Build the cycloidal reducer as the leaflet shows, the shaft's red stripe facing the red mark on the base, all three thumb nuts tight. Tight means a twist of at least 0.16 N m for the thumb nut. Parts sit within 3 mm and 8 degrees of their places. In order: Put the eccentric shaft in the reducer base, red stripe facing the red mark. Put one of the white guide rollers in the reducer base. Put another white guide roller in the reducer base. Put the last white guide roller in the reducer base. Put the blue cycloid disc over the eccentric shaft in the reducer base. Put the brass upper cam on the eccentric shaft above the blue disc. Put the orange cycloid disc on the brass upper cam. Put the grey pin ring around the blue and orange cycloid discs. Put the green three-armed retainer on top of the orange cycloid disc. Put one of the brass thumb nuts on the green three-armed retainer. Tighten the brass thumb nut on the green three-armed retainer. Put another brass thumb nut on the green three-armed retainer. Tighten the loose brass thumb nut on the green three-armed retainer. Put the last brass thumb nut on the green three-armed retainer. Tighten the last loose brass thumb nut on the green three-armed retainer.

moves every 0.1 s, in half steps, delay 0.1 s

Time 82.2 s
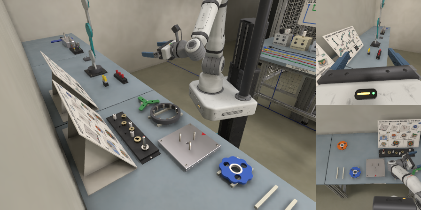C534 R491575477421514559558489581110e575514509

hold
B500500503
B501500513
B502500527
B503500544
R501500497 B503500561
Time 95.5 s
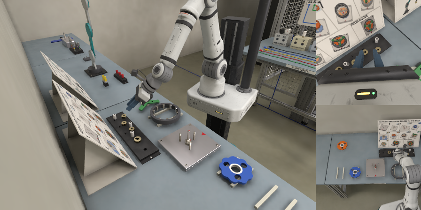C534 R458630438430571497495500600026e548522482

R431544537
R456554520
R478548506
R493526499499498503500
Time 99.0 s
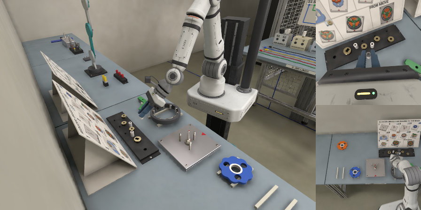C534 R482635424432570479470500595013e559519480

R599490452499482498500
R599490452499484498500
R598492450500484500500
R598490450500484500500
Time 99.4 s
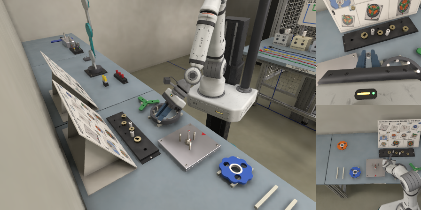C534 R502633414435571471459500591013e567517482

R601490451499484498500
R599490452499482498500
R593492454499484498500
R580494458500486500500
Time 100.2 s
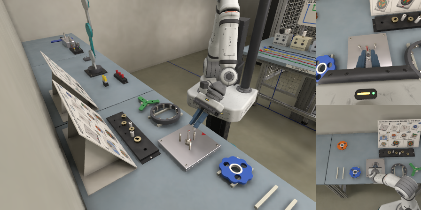C534 R533632399441571461444500583013e575518479

R502500499500498500500
hold
hold
R498500501
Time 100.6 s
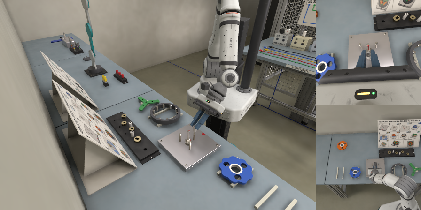C534 R534633399441571460444500583013e575518479

R499504503
R499508503
R501510502
R500510500
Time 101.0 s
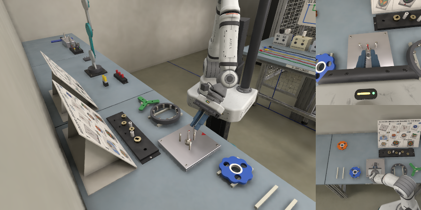C534 R533634399441571460444500583013e575518478

R500510500
R500512500
R500514500
R500512500
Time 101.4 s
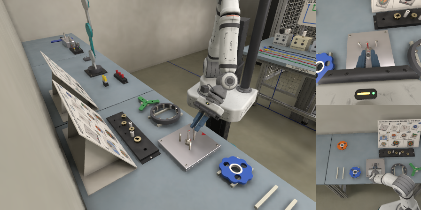C534 R534636399442571460444500583013e575519476

R498510501
R498512501
R500510500
R500512500
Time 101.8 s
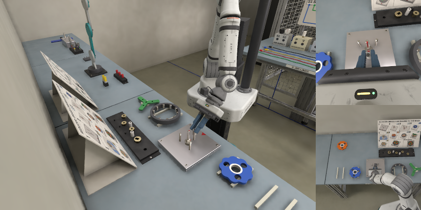C534 R534639399442571460444500583013e574519474

R500512500
R500512500
R500510500
R500510500
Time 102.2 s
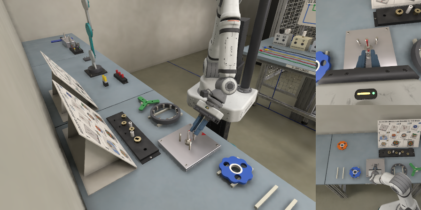C534 R534641399441571460444500583013e574520471

R500510500
R500510500
R498510501
R498510501
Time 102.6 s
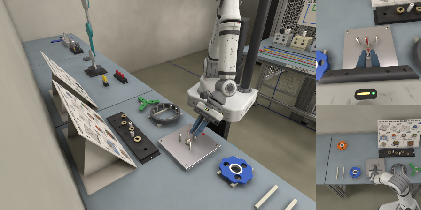C534 R534643399442571460444500583013e574521469

R500512500
R500512500
R500512500
R500510500
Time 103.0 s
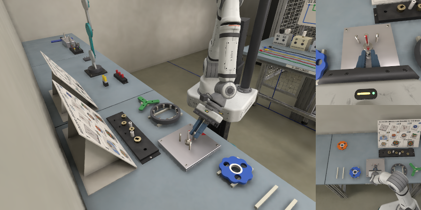C534 R534646399441571460444500583013e573522466

hold
hold
R500500500500500500500
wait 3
R500500500500500500514
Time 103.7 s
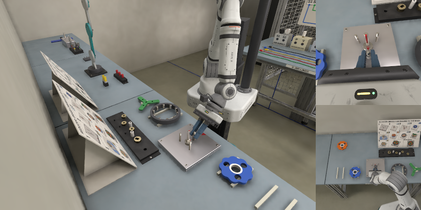C534 R534646399441570460444500583013e573522466

R500500500500500500508
hold
hold
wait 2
R500474500
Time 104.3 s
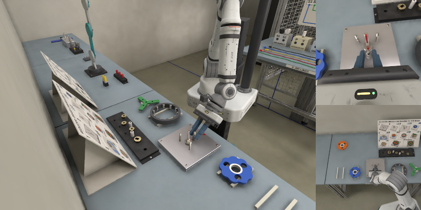C534 R534646399441570460444500583021e573522466

R498448501499500498500
R491422504499504498500
R479414507502510499505
R453432517502520499500
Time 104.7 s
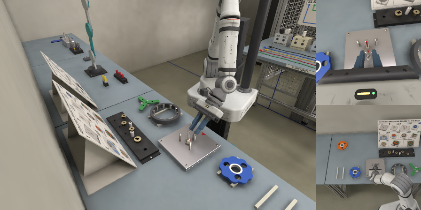C534 R532634400441570461445501584021e575517480

R429458528500530500500
R416482533500538500500
R416494533500538500500
R418500532500538500500
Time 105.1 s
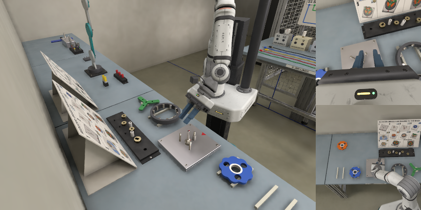C534 R518626405434571475465501594026e572517482

R417500534501538502500
R419500533503540501500
R419500533500538500500
R419500533500538500500
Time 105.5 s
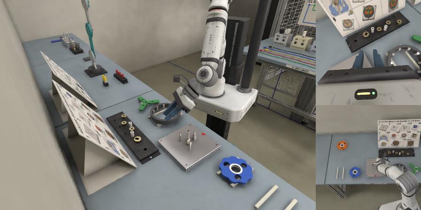C534 R501627412430571494491500600026e566519476

R419500533501538502500
R420502533501538502500
R420502533500538500500
R421502534500538500500
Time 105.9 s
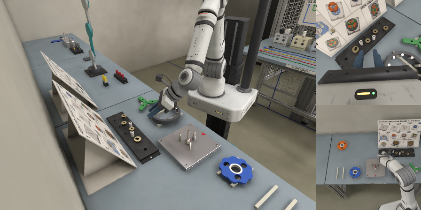C534 R482627420432571515522500598026e557523470

R423510534500536500500
R434538529501530502500
R448562522501520502500
R468564513500510500500
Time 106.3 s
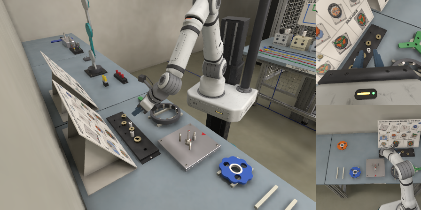C534 R468634426436571530542500591026e547529463

R485550507500504500500
R497526504
hold
R500500500
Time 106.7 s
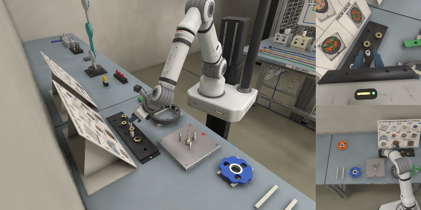C534 R466641426437571531544500590026e543532460

hold
R498502501
R487510506
R477520508
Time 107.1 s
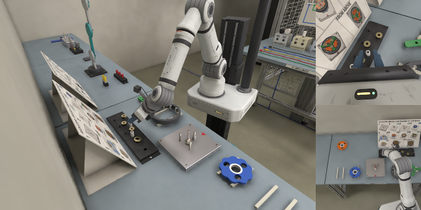C534 R465642427437571531544500590026e542533460

R478528506
R490528502
R498518501
hold
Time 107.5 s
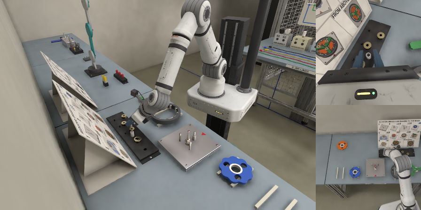C534 R462647428437571531544500590026e539535458

R500500500
R500500500500500500474
hold
hold
hold
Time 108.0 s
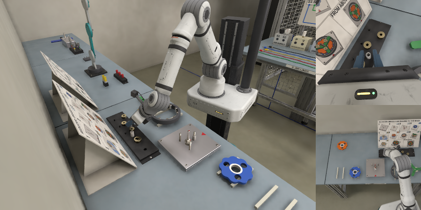C534 R462647428437571531544500590015e539536458

hold
hold
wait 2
R505474497500498500500
R515450491500494500500
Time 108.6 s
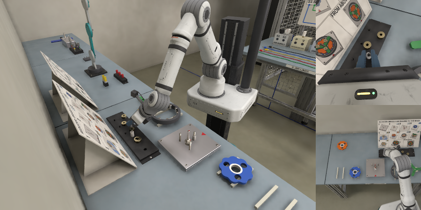C534 R462647428437571531544500590013e539535458

R548450471500484500500
R578468450500472500500
R596480436500466500500
R599482434500466500500
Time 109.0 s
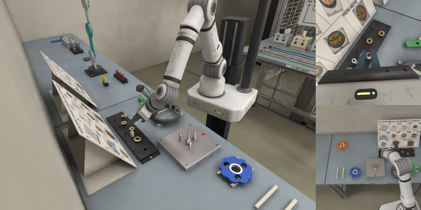C534 R476638418432571519527500596013e550528462

R598484437500466500500
R598486437499464498500
R600486436499464498500
R599484434499464498500
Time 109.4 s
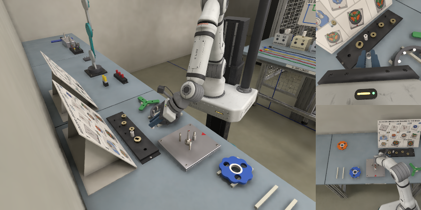C534 R497634405430571502502500600013e562525464

R599484434500466500500
R599484434500466500500
R597486437499466498500
R587488444499468498500
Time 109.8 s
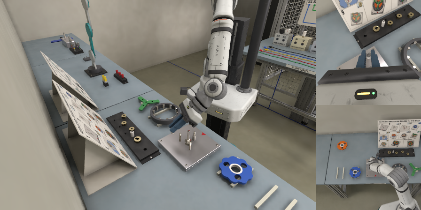C534 R518631392431571485478500598013e570523465

R561502461499478498500
R536514477500488500500
R515516489500494500500
hold
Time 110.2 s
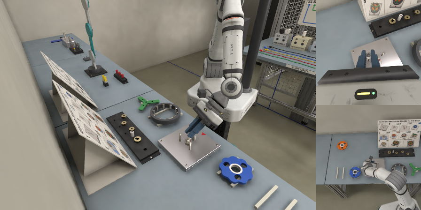C534 R527632386433571477468500595013e573523463

hold
hold
hold
R500504500
R498508501
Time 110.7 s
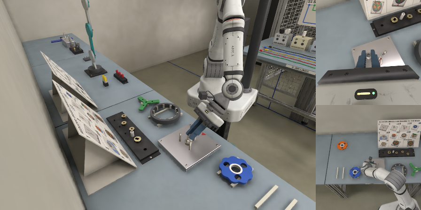C534 R527633386434571477467500594013e573523463

R500510500
R500510500
R500510500
R500512500
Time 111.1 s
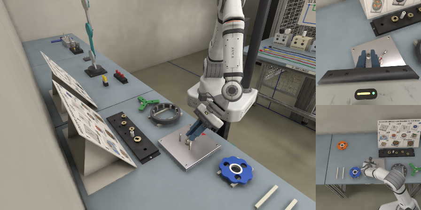C534 R527635386434571477467500594013e573524462

R500512500
R501512502
R501510502
R500510500
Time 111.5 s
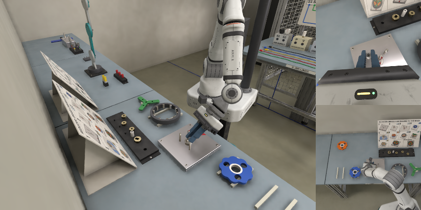C534 R527637386434571477467500594013e573525460

R500510500
R500512500
R500512500
R501510502
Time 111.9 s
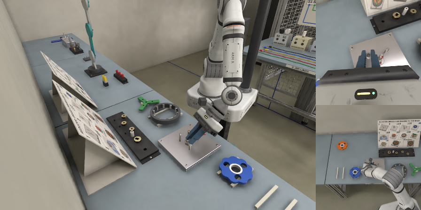C534 R527640386434571477467500594013e573526458

R500510500
R500510500
R500512500
R501510502
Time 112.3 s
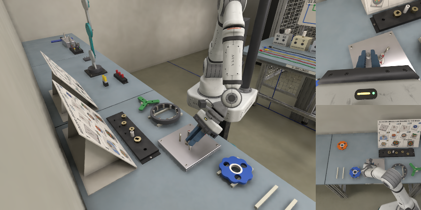C534 R527642386434571477467500594013e572527457

R501510502
R501510502
R500512500
R500512500
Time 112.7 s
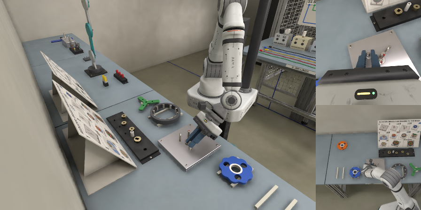C534 R527644386434571477467500594013e572528455

R500510500
R501508502
R501506502
hold
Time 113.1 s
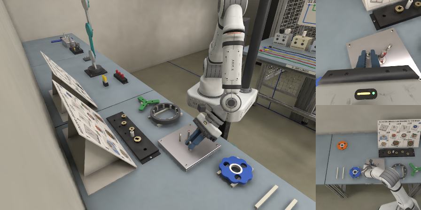C534 R527646386434571477467500594013e572529454

hold
R500500500500500500500
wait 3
R500500500500500500514
R500500500500500500508
hold
hold
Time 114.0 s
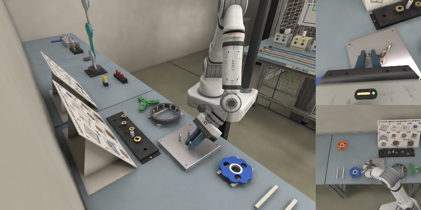C534 R527646386433571477467500594021e572529454

hold
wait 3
R501476502
R497450504500502500505
R484426508500506500500
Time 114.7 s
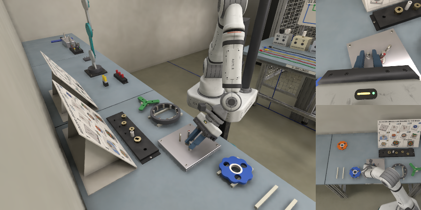C534 R526640387433571477468500595021e572527457

R465424514500514500500
R438444524500524500500
R419470535500532500500
R409490538500536500500
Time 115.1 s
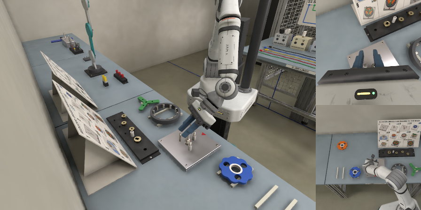C534 R515630391431571487482500598026e570523464

R410498540500538500500
R412500539500538500500
R412500539500536500500
R412498539501536502500
